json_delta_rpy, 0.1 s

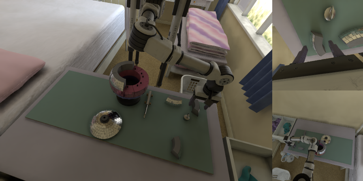R 603 362 49, -1 0 -100, 0 -100 0, 72. Base. Camera 1069 97 604, -64 -12 -76, -26 96 7

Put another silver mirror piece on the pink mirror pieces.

{"arm": {"position": {"x": 0.1, "y": 0.6, "z": -4.8}, "grip": 0.64}}
